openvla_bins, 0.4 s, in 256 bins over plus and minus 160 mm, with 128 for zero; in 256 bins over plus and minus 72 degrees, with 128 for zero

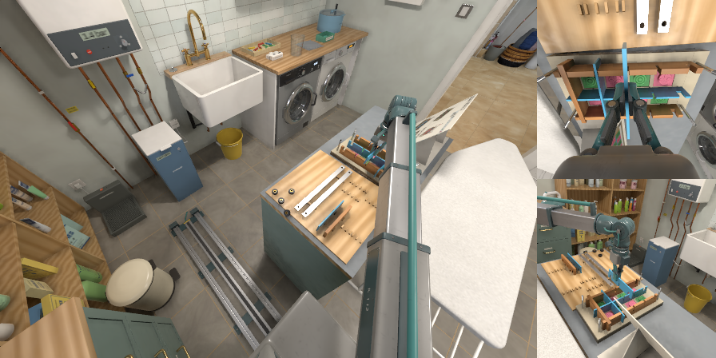R 489 -127 897, -1 62 79, -67 -59 46, 4. Base. Camera 1613, 0 -62 -79

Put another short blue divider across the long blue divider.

142 126 148 128 129 128 0 128 128 128
